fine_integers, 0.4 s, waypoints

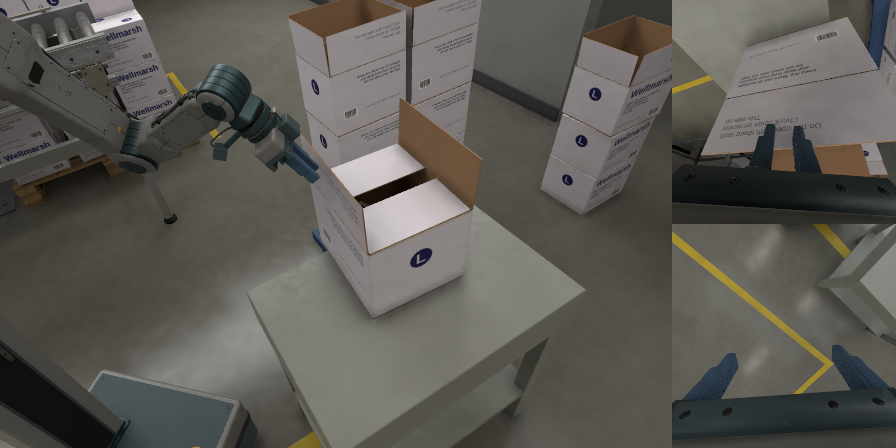R 725 -239 356, 0 0 -100, 0 100 0, 110. L 539 391 334, 52 18 -84, -33 94 0, 20. Camera 797 -204 821, -25 67 -70, 96 25 -11
72478,-23929,35550,6,-31390,37,11000,53923,39120,33427,-4279,25303,1302,1999

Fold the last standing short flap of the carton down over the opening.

72410,-23956,35593,2,-31404,27,11000,48302,37573,39219,-4273,25302,1312,7899
